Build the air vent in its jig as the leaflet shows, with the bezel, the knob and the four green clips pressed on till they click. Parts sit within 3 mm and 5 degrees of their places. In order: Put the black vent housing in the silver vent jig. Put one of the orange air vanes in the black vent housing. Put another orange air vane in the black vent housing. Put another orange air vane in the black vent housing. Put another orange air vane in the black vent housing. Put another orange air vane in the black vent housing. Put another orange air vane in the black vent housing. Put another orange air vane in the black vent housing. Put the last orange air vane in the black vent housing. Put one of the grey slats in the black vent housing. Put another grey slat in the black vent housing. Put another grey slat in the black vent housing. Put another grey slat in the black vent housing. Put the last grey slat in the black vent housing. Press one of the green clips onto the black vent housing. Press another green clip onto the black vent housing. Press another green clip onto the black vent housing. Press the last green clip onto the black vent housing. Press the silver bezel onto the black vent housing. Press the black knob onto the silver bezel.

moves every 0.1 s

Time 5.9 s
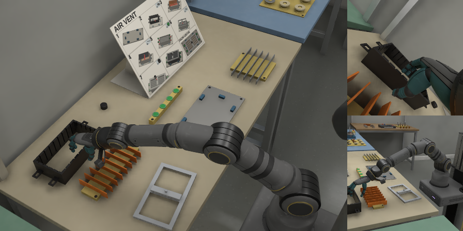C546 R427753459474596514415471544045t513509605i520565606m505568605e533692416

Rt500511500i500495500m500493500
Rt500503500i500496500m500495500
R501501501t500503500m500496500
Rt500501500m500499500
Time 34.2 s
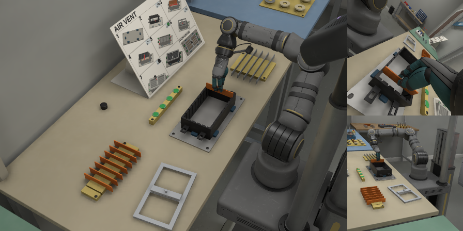C546 R542744525504600493448496415000t513532604i520544606m506544606e608696500

hold
hold
hold
R499501500500500499500
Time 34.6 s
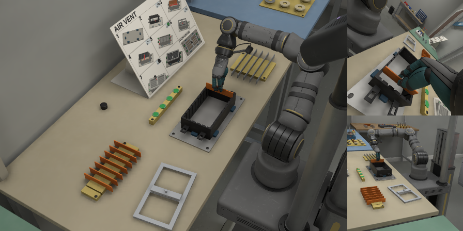C546 R542744526504600493448496415000t513532604i520544606m506544606e608696500

hold
R499502500499500498500
R499503500499500498500
R499505500500500498500
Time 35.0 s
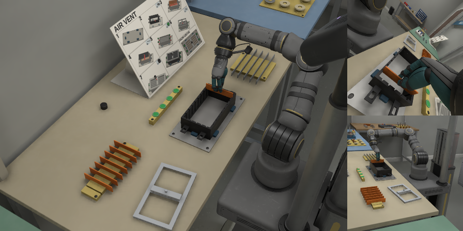C546 R541745526505600492448496415000t513532604i520544606m506544606e607696501

R499506500502500497500
R499507500504500497500
R499506499506500496500
R498506499507499496500
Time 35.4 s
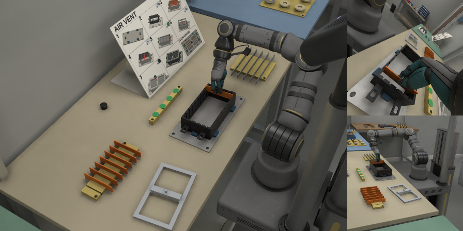C546 R541747526509600496447502415000t513533604i520543605m506543605e607695500

R499505499507499495500
R498505499507499495500
R499505499508499496500
R499506499508499496500
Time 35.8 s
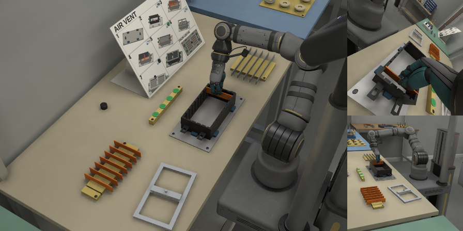C546 R541749525514599504449511415000t513533604i520543605m506543605e606693499

R499506499508499496500
R499506499507499495500
R499505499508499495500t500504499e497495497
R499505499508499495500
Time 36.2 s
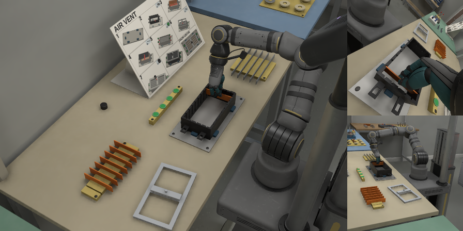C546 R541751525519597513451521416000t513534604i520543605m506543605e605691497

R499505499508499495500
R499505499508499496500
R499506499507499496500
R499506499507499496500
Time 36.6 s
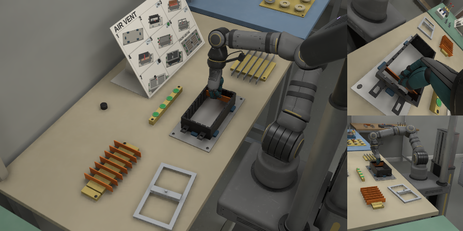C546 R541752525523595520452529417000t513534604i520542605m506544605e604689496

R499506499507499495500
R499505499507499496500
R499504499506500496500t500502499m500499499
Rt500501500i500501500m500500499
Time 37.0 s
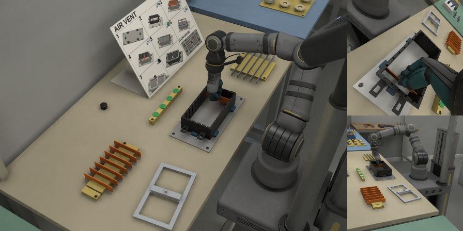C546 R541754525528592528455538419000t513534604i520542605m506544605e602687495

R499501499t500499500m500501500
Rt500499500i500502500m500502500
Rt500498500i500503500m500503501
R499500500t500498500i500504500m500503500
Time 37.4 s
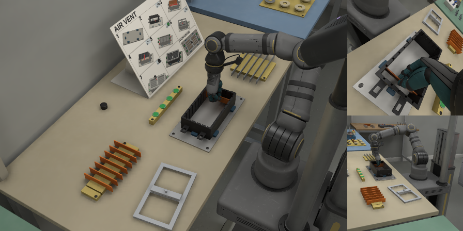C546 R541754525529591529455539420001t512531604i520544605m506546605e602686494

Rt500497500i500504500m500504500
hold
hold
R500492500
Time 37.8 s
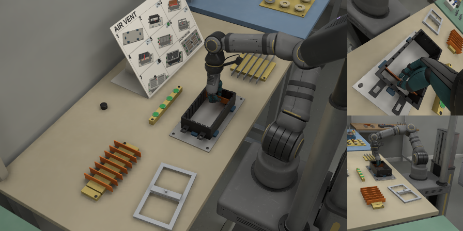C546 R541754525529591529455539420007t512529604i520548605m506550605e602686494

R499482500t500498500i500504500m500503500
R497466498t500497500m500502500
R492456494t500498500
R479462482499499502500
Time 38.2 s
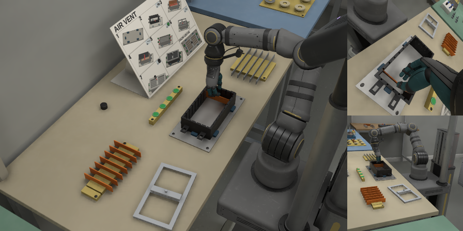C546 R540744524528591529455539420012t512527604i520551605m506552605e601684492

R465474468497499503500
R454488457495500504500
R449495452495500504500
R448499450495500505500
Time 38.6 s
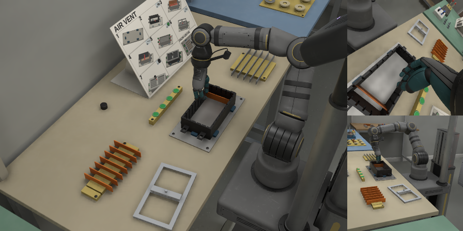C546 R525739511525594525454534418012t512527604i520551605m506552605e596681491

R447500450495500505500
R447501450495500505500
R446501450494500505500
R446501449494500505500
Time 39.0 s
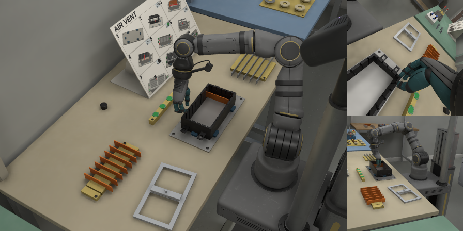C546 R508740495520596520453528416012t512527604i520551605m506552605e586681493

R446501449494500506500e463506506
R446501449495500506500e461507505
R446501450495500506500
R446501450495500506500
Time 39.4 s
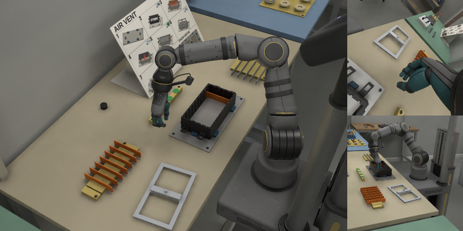C546 R491740479515598515451520415012t512527604i520551605m506552605e574682494

R446501450495500506500
R446501450495500506500
R446501450495500505500
R446501450495500505500
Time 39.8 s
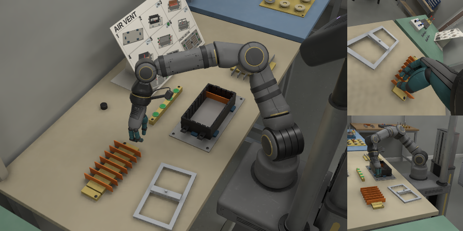C546 R473740463510599510451513414012t512527604i520551605m506552605e559686493

R446501449495500505500
R446501449495500506500
R446502450495500506500
R447505451495500506500
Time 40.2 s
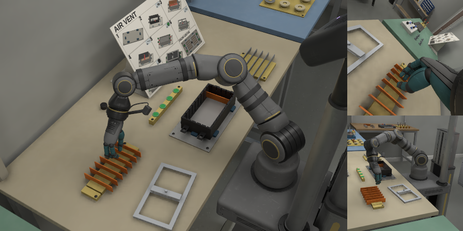C546 R456740447504600504451506413012t512527604i520551605m506552605e543691486

R450510454495500506500
R461521464
R474532476
R486537488499501502500
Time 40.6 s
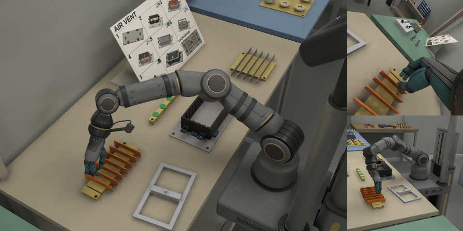C546 R444745437501600501451501413012t512527604i520551605m506552605e531700478

R493535495
R498528499e497513507
R500522501e498510507
R500513501
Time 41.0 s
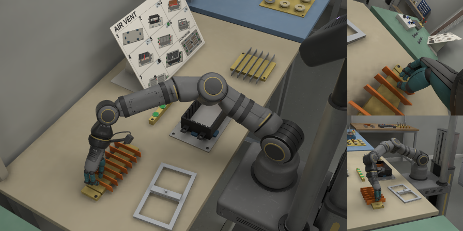C546 R443756435500600500450500413012t512527604i520551605m506552605e529704479

R500507501
hold
hold
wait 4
R502499501
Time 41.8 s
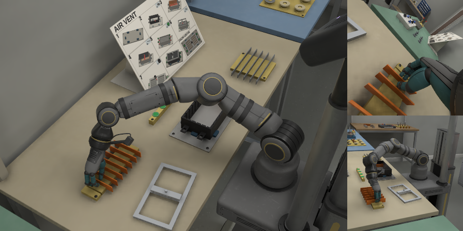C546 R443757435500600500450500413012t512527604i520551605m506552605e529705480

hold
hold
hold
hold
Rt500504500i500496500m500495500
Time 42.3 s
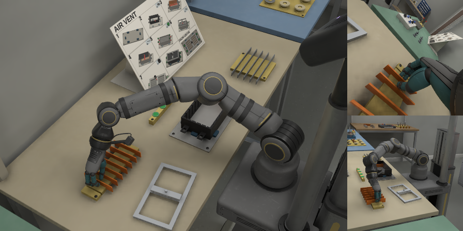C546 R443757435500600500450500413012t512527604i520551605m506552605e529704480

hold
Rt500504500i500496500m500495500
Rt500504500i500496500m500495500
Rt500504500i500496500m500495500
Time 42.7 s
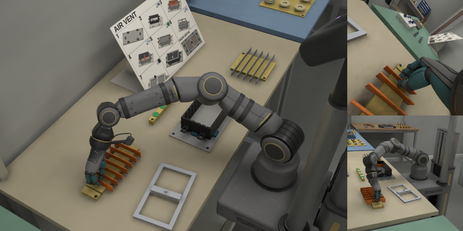C546 R443757435500600500450500413003t512531604i520547605m506546606e529704480

Rt500504500i500496500m500498500
Rt500502500i500500499m499498499
R500499501t501504498i500499499m499497498
R500495501
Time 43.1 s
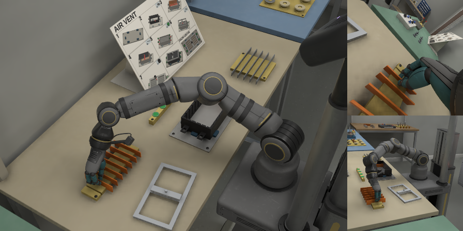C546 R443757435500600500450500413001t512532605i520545605m505545606e529704480

R500488501
R501476501
R501463501
R508457506
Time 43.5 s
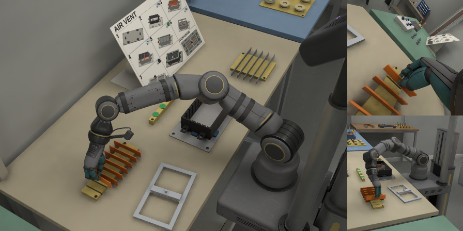C546 R443750436500600500450500413000t513532604i520545605m505544605e530702479

R519456517
R532464530
R543477541
R550488546499499500500
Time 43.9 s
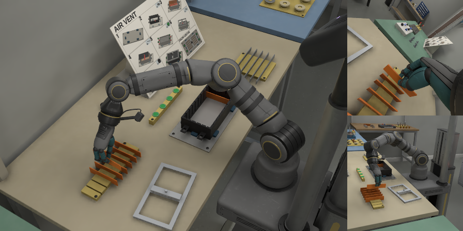C546 R453739445499600500450500414000t513532604i520545605m505544605e538694484

R554495549e555482536
R555497550e557486533
R555497550e558490528
R555498550499500500500
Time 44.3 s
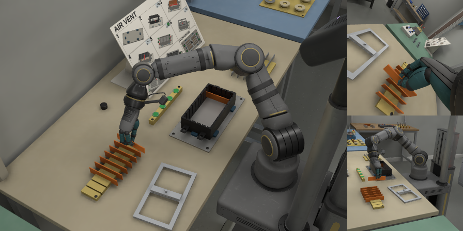C546 R470738460498600499450499413000t513532604i520545605m505544605e556689495

R555498550
R555498550t499503499m500498499
R555497550
R555497550
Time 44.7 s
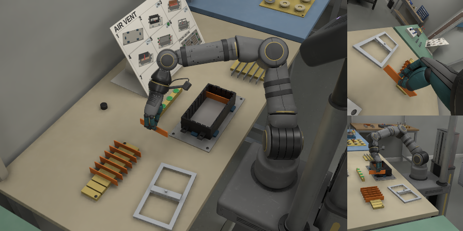C546 R487737475498600499450498413000t512532604i520545605m505544605e575687500

R555498550
R555498550499500499500
R554498551
R554497551
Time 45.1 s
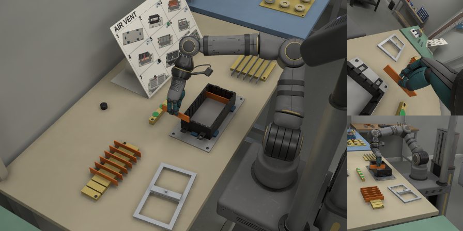C546 R505736491498600498450497414000t512532604i520545605m505544605e591689501

R554497550499499500500
R554497550
R555497550
R554498550
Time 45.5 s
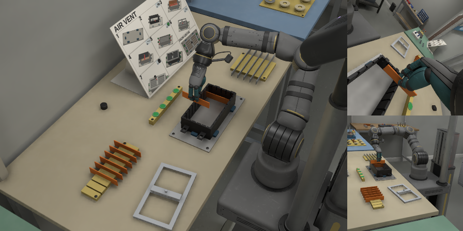C546 R522735506497600498450497413000t512532604i520545605m505544605e603692500

R552498549499500499500
R546502543
R537510534
R525515524
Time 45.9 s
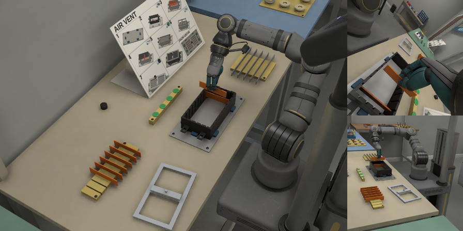C546 R536737519497600497450496413000t512532604i520545605m505544605e610696499

R514516513500500500500
R506514507
R502509502
R500505501e502505503
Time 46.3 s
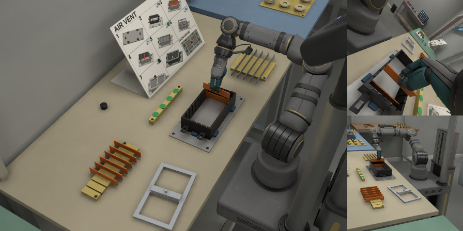C546 R539741521497600497450496413000t512532604i520545605m505544605e612698499

hold
R499501500
hold
R499500500
hold
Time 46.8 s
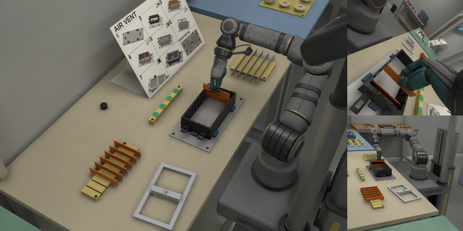C546 R539741521497600497450496413000t512532604i520545605m505544605e612699500

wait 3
R499500500
hold
hold
R500502500500498500500
R500503499500497500500
R501503499500496499500
R501503499
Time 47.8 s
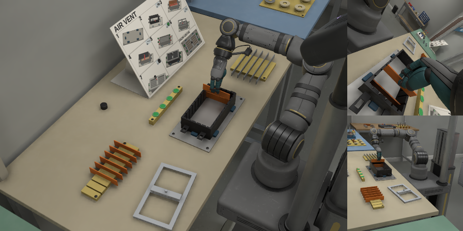C546 R539742521497600497452496412000t512532604i520545605m505544605e612699500

R501503500
R500503500
R499503499
R499504499
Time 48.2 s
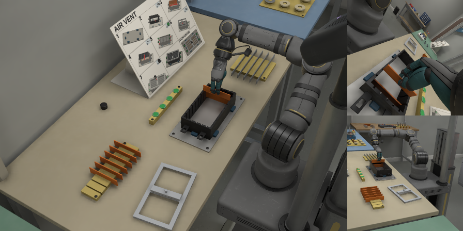C546 R539743521498600497454496412000t512532604i520545605m505544605e612700501

R499504500
R500504500
hold
hold
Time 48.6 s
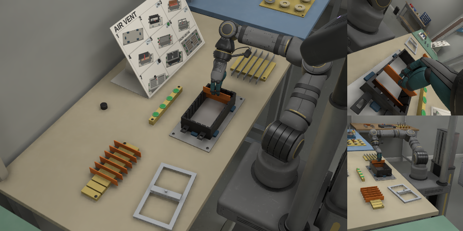C546 R539744521498600497454496411000t512532604i520545605m505544605e612700501

hold
hold
R499504501499500500500
R499507501
R499513501499500501500t501503499i499498499
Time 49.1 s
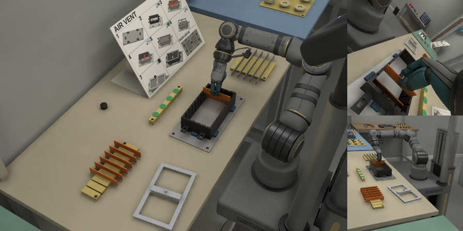C546 R539745521498600496454496411000t512532604i520545605m505544605e612700501

R500517500499500501500
R500520500498500501500
R500520500i500500501
R500518501
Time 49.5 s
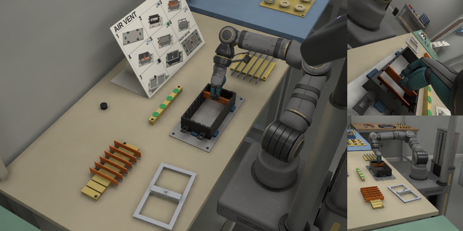C546 R539751521497600494454494412000t513532604i520545605m505544605e613703502

R500515501499500501500i500499500
Rt500501500i500499499m500499500
R499505500t500499500i500500499m500501500
Rt500499500i500501500
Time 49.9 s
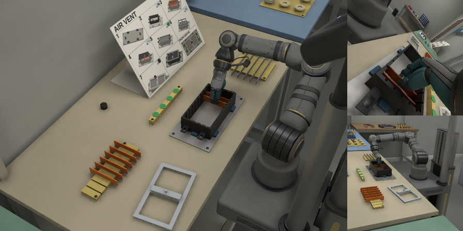C546 R539755521496600493454492412001t513531604i520545605m505545605e613705503

Rt500498500i500502500m500502500
Rt500499500
Rm500501500
Ri500502500m500503500
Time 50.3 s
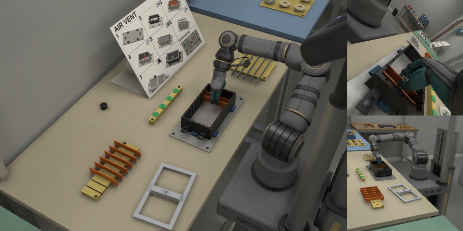C546 R539755521496600493454492412004t513530604i520547605m505546605e613705503

Rm500503500
hold
hold
R500491500
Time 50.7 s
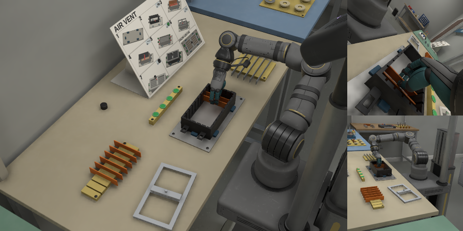C546 R539755521496600494454492412006t513530604i520549605m505549605e613705503

R500481500t500497501i500503501m500503500
R498465499
R493455495i500502500m500502500
R479460482t500499500
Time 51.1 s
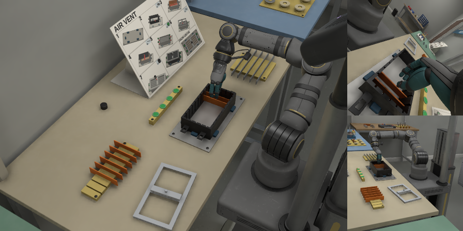C546 R538744520496600494454493412011t513527605i520551605m505552605e612701501

R464473468500500499500
R452487458501500499500
R446495453501501499500
R444499451e471490505
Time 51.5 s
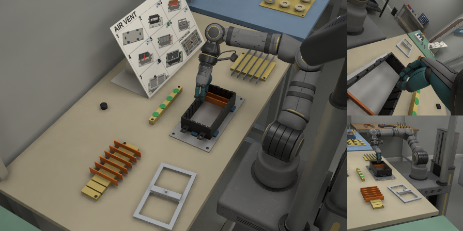C546 R523739508498600495453494412012t513527605i520551605m505552605e606696501

R444500450e467492506
R444501450501501500500e463492505
R443501450
R443501449501501500500
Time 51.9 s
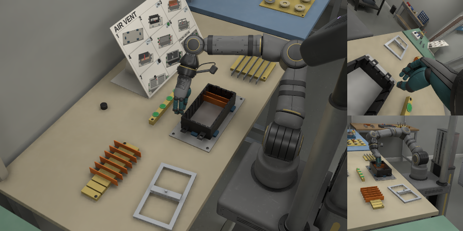C546 R505740492498600496453496412012t513527605i520551605m505552605e594693503

R443501449
R443501450501501500500
R443501450
R443501450501501500500
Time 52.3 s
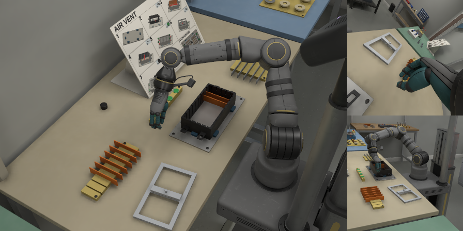C546 R487740477499600497452497412012t513527605i520551605m505552605e578690502

R443501450501501501500
R443501450501501501500
R443500450501501501500
R443500450501501500500
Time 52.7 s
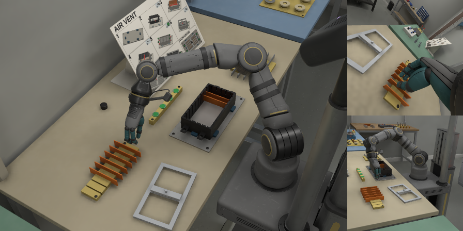C546 R469740461500600497451498413012t513527605i520551605m505552605e559690497

R443501450
R444504451502502500500
R447509453
R458520463
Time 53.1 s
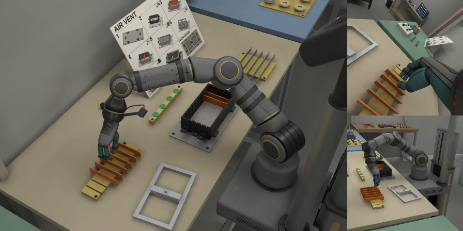C546 R451742446501600499450499413012t513527605i520551605m505552605e540695487

R471532475
R485537488
R493536495
R498529499e496512506
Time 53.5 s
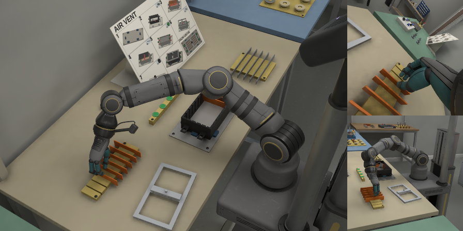C546 R446751441501600499450500413012t513527605i520551605m505552605e533701483

R500522500
R500514501
hold
hold
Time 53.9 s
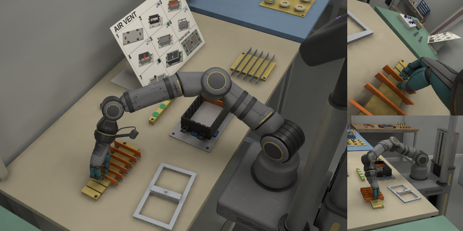C546 R446757441500600499450499414012t513527605i520551605m505552605e532703484

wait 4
R501499501
R502499501
hold
hold
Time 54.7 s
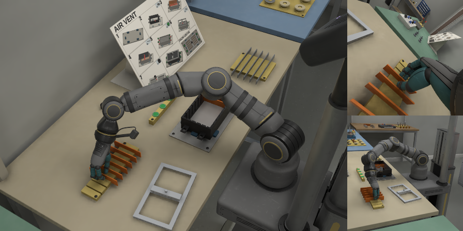C546 R446757441500600499450500414012t513527605i520551605m505552605e532703484

hold
hold
Rt500506500i500496500m500495500
hold
Rt500506500i500495500m500494500
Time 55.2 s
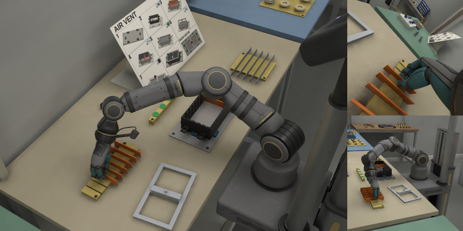C546 R446757441500600499450500414005t513531605i520549605m506548606e533703484

Rt500506500i500495500m500494500
Ri500495500m500495500
Rt500503499i500499500m500498499
R500495501t501506498i499499499m499497498
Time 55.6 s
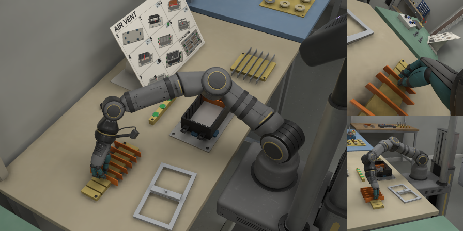C546 R446757441500600499450499413000t513533605i520546606m506546606e533703484

R500488501
R500476500
R501464500i500498499m500497498
R508456506
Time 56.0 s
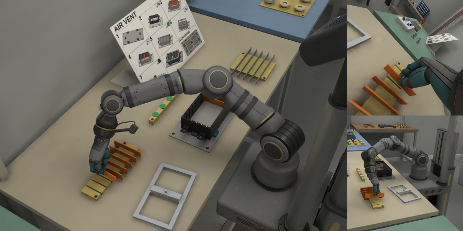C546 R446750441500600499450499414000t513534605i520546605m505545606e533701483

R520456517
R533464530
R545477539
R552488545e553481533
